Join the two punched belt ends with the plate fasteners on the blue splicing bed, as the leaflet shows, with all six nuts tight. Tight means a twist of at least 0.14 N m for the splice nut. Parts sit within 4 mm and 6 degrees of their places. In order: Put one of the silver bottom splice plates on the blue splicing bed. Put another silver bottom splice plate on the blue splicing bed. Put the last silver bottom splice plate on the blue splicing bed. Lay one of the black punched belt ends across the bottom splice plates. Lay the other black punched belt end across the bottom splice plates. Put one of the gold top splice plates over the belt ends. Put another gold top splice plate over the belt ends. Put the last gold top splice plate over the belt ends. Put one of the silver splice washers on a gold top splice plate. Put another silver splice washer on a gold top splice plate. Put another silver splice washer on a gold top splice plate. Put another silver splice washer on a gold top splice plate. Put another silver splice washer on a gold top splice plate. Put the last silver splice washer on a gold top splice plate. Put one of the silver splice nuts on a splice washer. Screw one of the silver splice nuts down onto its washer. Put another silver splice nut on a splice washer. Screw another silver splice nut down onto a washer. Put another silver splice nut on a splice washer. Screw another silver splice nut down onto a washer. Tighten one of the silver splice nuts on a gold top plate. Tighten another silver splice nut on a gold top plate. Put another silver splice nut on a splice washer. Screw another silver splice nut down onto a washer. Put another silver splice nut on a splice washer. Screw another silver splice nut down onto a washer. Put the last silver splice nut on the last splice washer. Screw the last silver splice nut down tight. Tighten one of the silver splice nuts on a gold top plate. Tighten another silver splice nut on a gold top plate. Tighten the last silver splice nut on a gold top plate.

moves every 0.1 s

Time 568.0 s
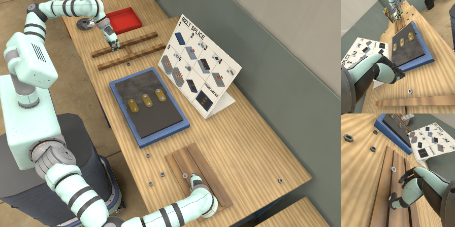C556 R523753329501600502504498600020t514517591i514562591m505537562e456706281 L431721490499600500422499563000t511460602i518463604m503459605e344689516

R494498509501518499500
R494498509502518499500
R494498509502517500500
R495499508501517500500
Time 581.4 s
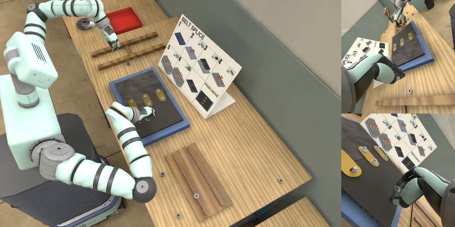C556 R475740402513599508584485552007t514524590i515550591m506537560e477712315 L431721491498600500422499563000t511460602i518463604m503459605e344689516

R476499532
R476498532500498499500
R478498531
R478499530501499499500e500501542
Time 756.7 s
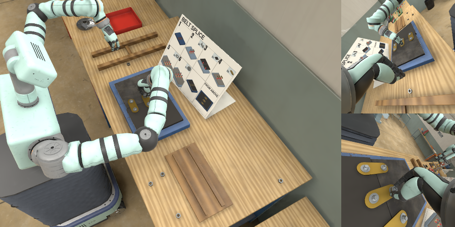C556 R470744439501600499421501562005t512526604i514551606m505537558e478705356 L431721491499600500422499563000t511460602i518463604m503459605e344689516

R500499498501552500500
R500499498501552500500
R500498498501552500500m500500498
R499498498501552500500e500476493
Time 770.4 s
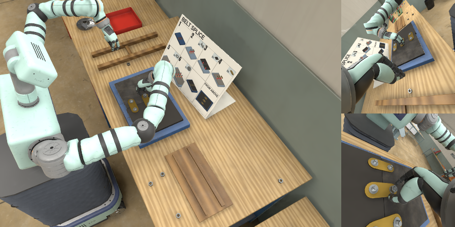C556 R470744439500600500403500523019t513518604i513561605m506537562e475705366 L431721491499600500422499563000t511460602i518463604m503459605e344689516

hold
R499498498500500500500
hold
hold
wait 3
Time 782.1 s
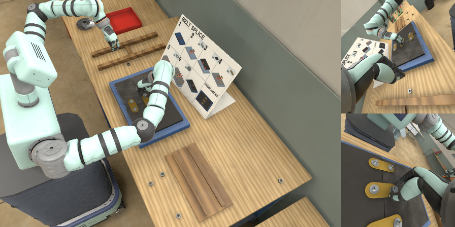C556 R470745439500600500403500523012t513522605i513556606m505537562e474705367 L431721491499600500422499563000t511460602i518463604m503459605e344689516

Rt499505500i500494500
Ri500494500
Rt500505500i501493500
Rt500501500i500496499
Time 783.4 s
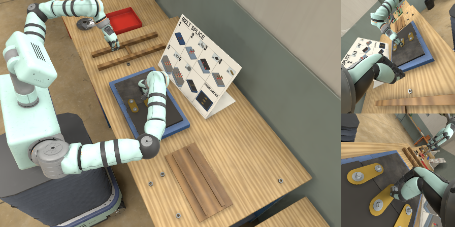C556 R470745439500600499444501583005t512526604i513551606m505537556e480704349 L431721490499600500422499563000t511460602i518463604m503459605e344689516

R500498498501552500500m500500498e503481477
R499499498501552500500e500478489
R499499498501552500500
R499498498501552499500m500501498
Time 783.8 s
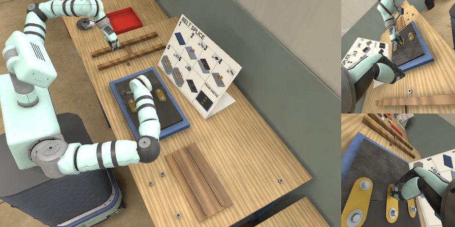C556 R470745439500600499520501598005t512526604i513551606m505537554e480694343 L431721491499600500422499563000t511460602i518463604m503459605e344689516

R499499498500552499500
R499499499501552500500
R499499498500552499500
R499499498500552499500
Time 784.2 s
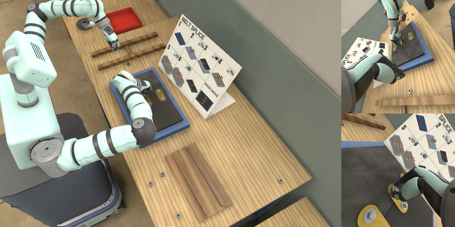C556 R470745439499600500583501555006t510527604i513551606m505538553e476684357 L431721491499600500422499563000t511460602i518463604m503459605e344689516

R499499498500552499500t505510497
R499498498499551499500
R499498498499543499500
R498498498499532499500
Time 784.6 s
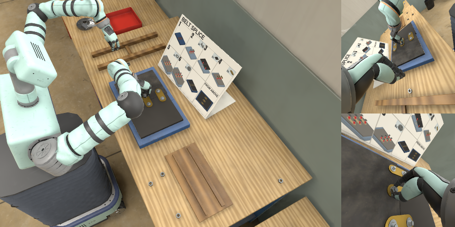C556 R470745439500600500599500486006t508526604i514550606m505538553e465674374 L431721491499600500422499563000t511460602i518463604m503459605e344689516

R498498497500518500500t509511497i501489496
R498498497500506500500
hold
hold
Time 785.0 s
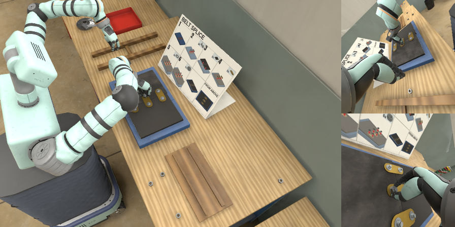C556 R470745439500600500596500471006t510526604i514551606m505538553e462672378 L431721491499600500422499563000t511460602i518463604m503459605e344689516

Rt506508498i500492497
Rt501503499i500497499
R498499498t499499500i501500500
Ri500501500
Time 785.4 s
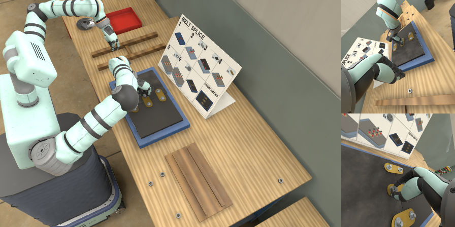C556 R470745439500600500596500471007t510525604i514552606m505538553e462672378 L431721491499600500422499563000t511459602i518464603m503460605e344689516

Rt500498500i500501500
Rt500497500i500502500
Rt501494500i500507500m500500501
Rt501494500i499510499m500499504
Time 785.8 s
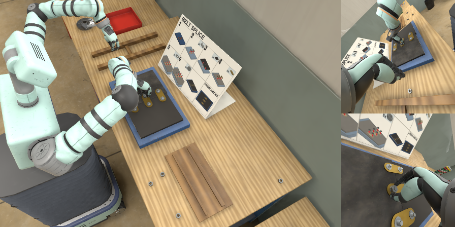C556 R470745439500600500596500470014t510521604i514556606m505538553e462672378 L431721491499600500422499563000t511460602i517464603m503460604e344689516

Rt502495500i499510499m500500505
Ri499507499m500500505
R500498499500498500500i499501500m500500505
R500498499500488500500i499498501m500499504
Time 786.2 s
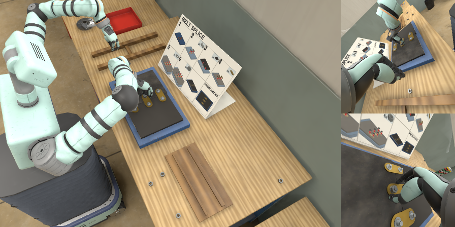C556 R470745439500600500597500474021t512517604i513564605m505537560e462672378 L431721491499600500422499563000t511460602i517464603m503460604e344689516

R500499499500476500500t501500501m500499503
R500499498500463500500i500498500
R499499498501453500500t501500500m500500501
R499499498501449500500
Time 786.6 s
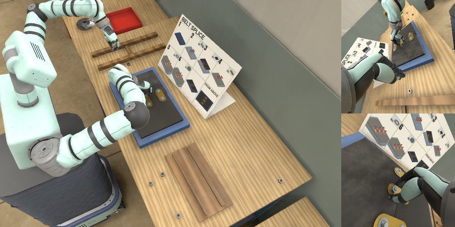C556 R470745439500600500594500534019t513517605i513561605m505537562e471678365 L431721491499600500422499563000t511460602i517464603m503460604e344689516

R500499499500448500500
R500498499500448500500
R500498499501448501500
R500499498501448501500
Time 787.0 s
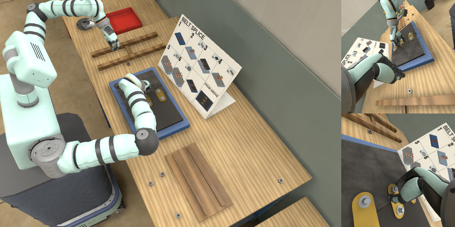C556 R470745439500600499542501591019t513517604i513561605m505537562e479691348 L431721491499600500422499563000t511460602i517464603m503460604e344689516

R500499498501448501500
R500498499501448501500
R500498500501449501500
R499499500500449501500
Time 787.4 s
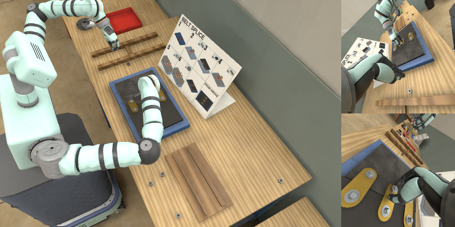C556 R470745438501600499465501594019t513517604i513561605m505537562e480700344 L431721491499600500422499563000t511460602i517464603m503460604e344689516

R499499499500448501500
R498498499500448501500
R498498500500450501500
R499498500500458501500
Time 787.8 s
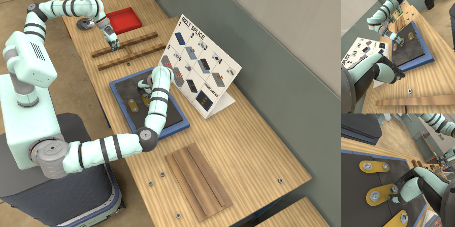C556 R470745439501600500414500551019t513517604i513561605m505537562e477706358 L431721491499600500422499563000t511460602i517464603m503460604e344689516

R499498499500468501500
R498498499499482500500
hold
R499498498
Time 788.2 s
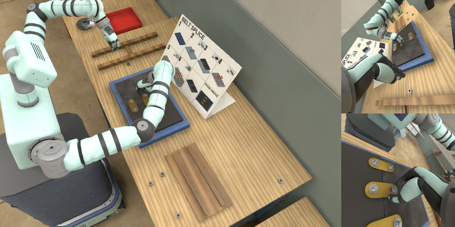C556 R470745439500600500403500523019t513517604i513561605m505537562e474706367 L431721491499600500422499563000t511460602i517464603m503460604e344689516

hold
hold
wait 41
Rt500504500i500496500
hold
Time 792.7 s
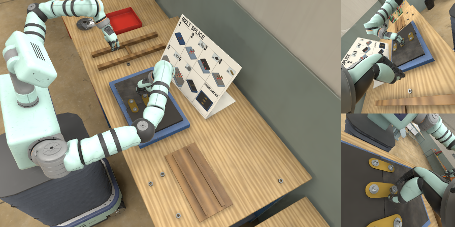C556 R470745439500600500403500523017t513519604i513560605m505537562e474705367 L431721491499600500422499563000t511460602i517464603m503460604e344689516

Rt500504500i500496500
Rt500504500i500496500
Ri500496500
Rt500503500i500495500
Rt500503500i500495500
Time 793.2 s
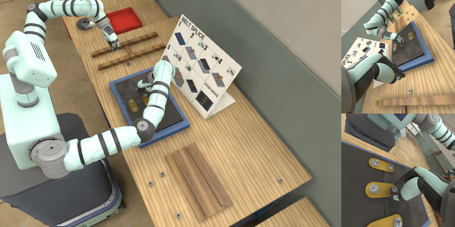C556 R470745439500600500403500523010t513523604i513555605m505537562e474705367 L431721491499600500422499563000t511460602i517464603m503460604e344689516

Rt500504500i501495500
Ri500500499
Rt500504499i501495498
Rt501511496i502487495m500500498
Rt502519493i503480492m500500497
Rt502519493i503479492
Ri504480492m500500497
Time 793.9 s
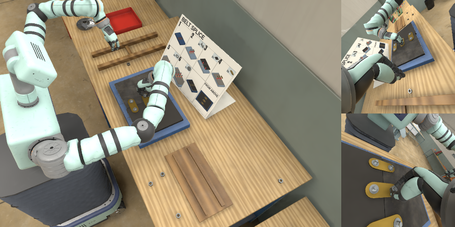C556 R470745439500600500403500523005t512526604i515551605m505537560e474706367 L431721491499600500422499563000t511460602i517464603m503460604e344689516

Rt503519493
Rt504519493m500500497
hold
hold
Rt506519493m500500498
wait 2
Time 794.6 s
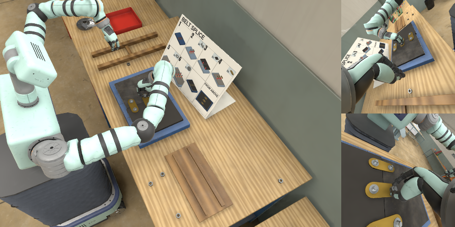C556 R470745439500600500403500523004t513526604i520549605m505537555e474706367 L431721491499600500422499563000t511460602i517464603m503460604e344689516

Rt506520492i497482491m500500498
hold
hold
Rt507520492i502483493m500501499
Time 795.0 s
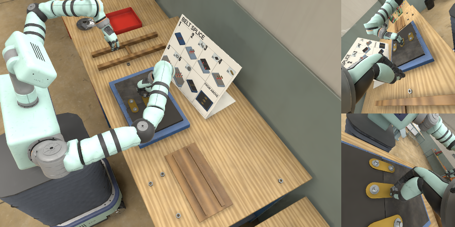C556 R470745438500600500403500523005t512526604i513550604m506537553e474706367 L431721490499600500422499563000t511460602i517464603m503460604e344689516

hold
hold
hold
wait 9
R500499500501507500500
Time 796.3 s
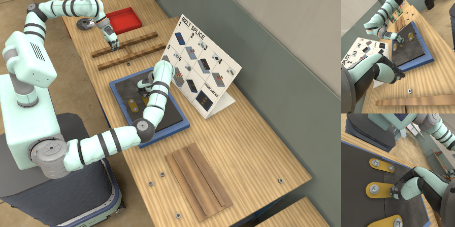C556 R470745439500600500403500524006t513526604i513551605m506538553e474706367 L431721491499600500422499563000t511460602i517464603m503460604e344689516

R500499500501513500500
R500498499500517500500
R500498499500520500500
R500499499500521500500t508520492
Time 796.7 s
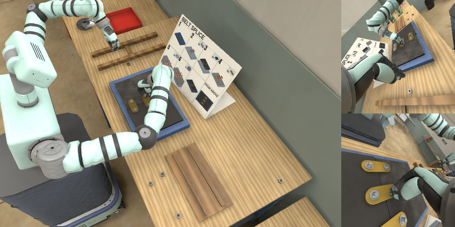C556 R470745439500600500412500548006t512526604i513551605m506538553e476707360 L431721491499600500422499563000t511460602i517464603m503460604e344689516

R500499499500521500500
R500499499501518500500
R501499500501515500500e504498488
R502499501500509500500t495514495i503481492
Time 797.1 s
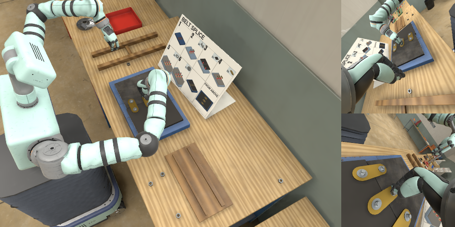C556 R469745439500600500426500568000t522542598i514546604m506538553e478706354 L431721491499600500422499563000t511460602i517464603m503460604e344689516

hold
hold
Ri501483492
Rt493504499
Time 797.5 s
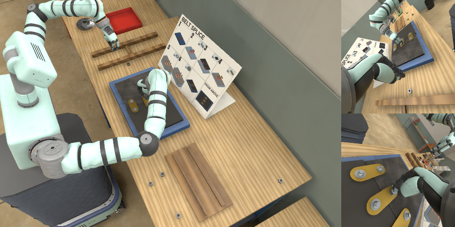C556 R469744439500600500427500568000t521542598i515546604m506538553e479706353 L431721491499600500422499563000t511460602i517464603m503460604e344689516

Rt494504499i501482492
hold
Rt495505498
Ri504482492
hold
hold
Ri504481491
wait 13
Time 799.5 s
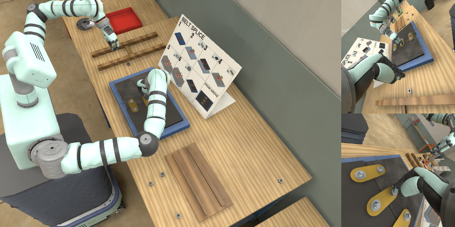C556 R469744439500600500427500568000t520543599i514546605m506538553e479706353 L431721491499600500422499563000t511460602i517464603m503460604e344690516

R505501498500506500500
R505501498500513500500
R504501497500517499500
R505501497500520499500
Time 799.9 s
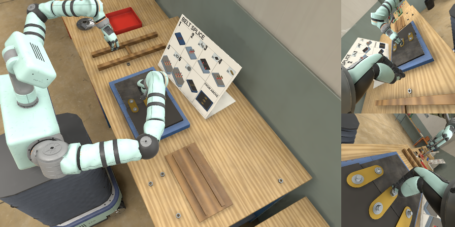C556 R469744439500600500438500579000t520543599i514546605m506538553e479705350 L431721491499600500422499563000t511460602i517464603m503460604e344690516

R505500498501521500500
R505500498501520500500
R506500498500518499500
R506500498500515499500t496506497
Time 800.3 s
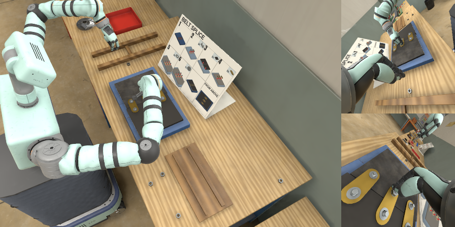C556 R468744439500600500464500593000t520542600i514545604m506538553e480702345 L431721491499600500422499563000t511460602i517464603m503460604e344690516

R506500498500509500500t496507497
Ri504482491
Rt495504499i503485494
R505501496t494499501i502489496m500500501
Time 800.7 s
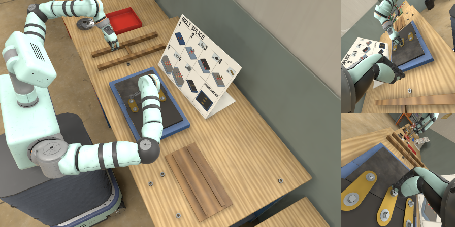C556 R469744439499600500471500596000t520542600i514545604m506538553e480701344 L431721491499600500422499563000t511460602i517464603m503460604e344690516

Ri502488495m500499502
R504500496t495500500i503486494
R504498496t495501499i503485493
R504497496i502485494
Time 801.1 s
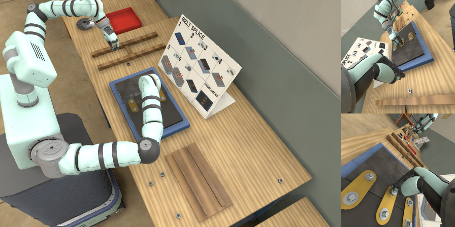C556 R470743439499600500471500596000t520541600i516546605m506537554e480701344 L431721491499600500422499563000t511460602i517464603m503460604e344689516

R502496497t493498501i499490496
R500495498t494500501i500489496m500500501
R500494498t496501500i502487495
R499495498
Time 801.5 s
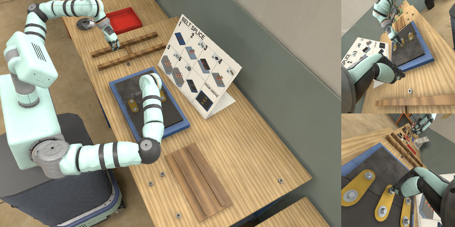C556 R470742439500600500471500596000t517539602i514545605m506537555e480700344 L431721491499600500422499563000t511460602i517464603m503460604e344689516

Rt495493503i500501501m500500505
R499498499t495496503i500497500m500500507
R499498499
Rt498502500
